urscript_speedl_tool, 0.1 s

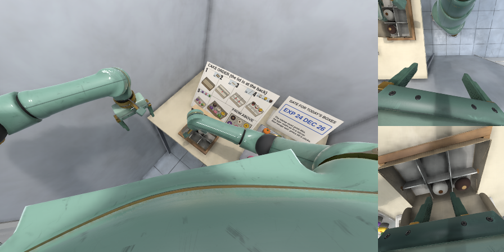R 79 656 347, 24 93 29, -78 0 63, 44. L -216 474 289, 3 100 -4, -80 0 -60, 110. Base. Camera 720, 0 87 48, 100 0 0

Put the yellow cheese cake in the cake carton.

speedl(in_tool([0.013, -0.149, -0.101, 0.00, 0.00, 0.00]), a=5) # right
rq_move(153) # right
speedl(in_tool([0.000, 0.000, 0.000, 0.00, 0.00, 0.00]), a=5) # left
rq_move(0) # left
set_base([0.000, 0.000, 0.00])
